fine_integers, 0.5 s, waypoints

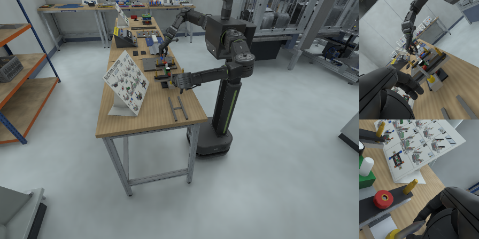R 444 -220 1034, 1 3 -100, 93 37 3, 7, tips 13 25 104, 13 53 105, 5 38 63, -9 35 56, -18 34 51. L 444 355 1071, 0 -34 -94, 0 94 -34, 52, tips 13 -7 105, 20 -71 106, 6 -72 105, -9 -34 55, -18 -33 50. Base. Camera 655 1177 1595, -19 -71 -67, -97 23 2
44366,-21954,103432,-17575,-25961,-540,722,1265,2528,10397,1334,5263,10485,548,3757,6318,-877,3476,5615,-1774,3364,5053,44440,35502,107051,66,-30895,5426,5194,1262,-701,10471,1971,-7145,10560,579,-7166,10539,-878,-3419,5546,-1760,-3303,4978,0,0,0

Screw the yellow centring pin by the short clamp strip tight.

44451,-21972,103385,-17570,-25951,-535,0,553,3422,10409,2143,4317,10405,546,3758,6310,-878,3477,5540,-1721,3370,4983,44519,35478,107015,65,-30887,5422,5211,1272,-665,10470,1970,-7162,10560,578,-7183,10541,-879,-3424,5551,-1740,-3302,4985,6,7,3
